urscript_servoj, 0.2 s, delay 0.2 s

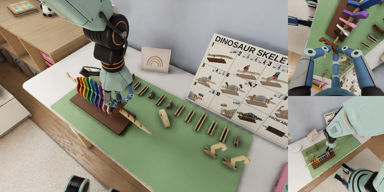R joints 12 11 122 4 35 4, 362 -81 172, 0 0 -100, 95 -31 1, 12, tips 0 -21 147, 10 5 146, -9 4 145. Torso joints 168. Base. Camera 69 -253 600, 60 18 -78, 29 -96 0
servoj([0.2095, 0.1932, 2.1368, 0.0630, 0.6193, 0.0622])
rq_move(234)
set_thumb([0.000, -0.021, 0.147])
set_index([0.010, 0.005, 0.146])
set_middle([-0.009, 0.004, 0.145])
set_torso([0.168])
set_base([0.000, 0.000, 0.0000])

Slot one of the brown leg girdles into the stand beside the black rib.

servoj([0.2061, 0.2044, 2.1405, 0.0863, 0.6120, 0.0471])
rq_move(255)
set_index([0.007, 0.004, 0.145])
set_middle([-0.005, 0.004, 0.144])
set_base([0.000, 0.000, -0.0001])
